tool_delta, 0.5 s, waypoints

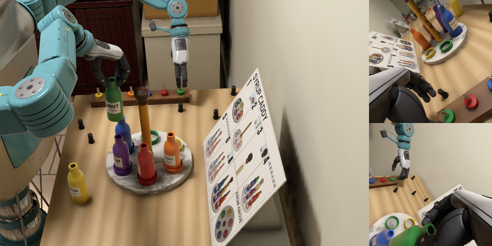R -215 734 1056, 0 100 -1, 90 1 43, 14, tips 15 32 124, 24 61 125, 6 62 125. L -49 941 1361, 0 100 0, -15 0 99, 47, tips 15 -16 124, 24 -78 126, 6 -78 125. Base. Camera 1026, -2 64 77, 100 4 0

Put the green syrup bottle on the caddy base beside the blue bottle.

R538560500497498526487t502518494i498492498m500490496 L500500500500500500501t500499500i500501500m500500500 B500500500
